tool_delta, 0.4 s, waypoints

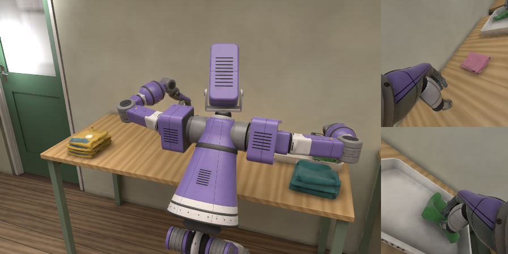R 695 825 1531, 3 100 7, 38 -7 92, 6, tips 14 39 123, 21 59 125, 5 60 125, -13 56 122. L -43 678 1770, 0 100 0, -74 0 -67, 34, tips 15 -22 125, 21 -71 125, 4 -71 125, -13 -72 122. Base. Camera 879, -1 39 92, 100 1 0

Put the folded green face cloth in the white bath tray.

R500497504503500500494t503515494i500491497m500495498r500499500 L500500500500500500501t500500500i500500500m500500500r500500500 B500500500
